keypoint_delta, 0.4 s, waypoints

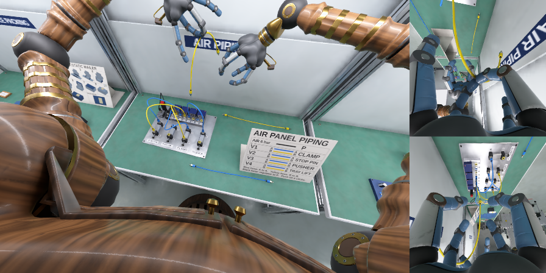R 112 413 584, -57 82 11, -74 -44 -51, 70, tips 0 -45 179, 45 0 178, 0 45 178, -45 0 178. L -13 298 669, 61 79 0, -51 39 77, 0, tips 0 7 164, 116 0 177, 0 -10 164, -116 0 177. Base. Camera 871, 0 86 50, 100 0 0

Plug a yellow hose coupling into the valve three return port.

R457588506501499502500500502t500500500i500500500m500500500r500500500 L478501509505495500504495500t500482483i500500500m500528474r501500500 B500500500
